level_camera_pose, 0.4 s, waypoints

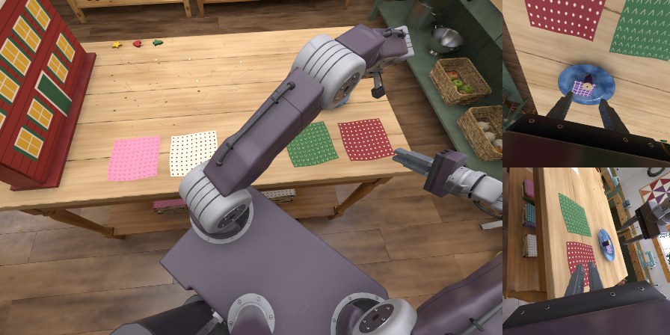R 437 606 339, -47 50 73, -8 -85 53, 12. L 290 565 597, -7 85 53, -99 0 -14, 60. Camera 698, 0 90 44, 100 0 0
R609652335453550573492415553012 L572641399493585553401500486060

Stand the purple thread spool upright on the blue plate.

L573626396492585553401500486060
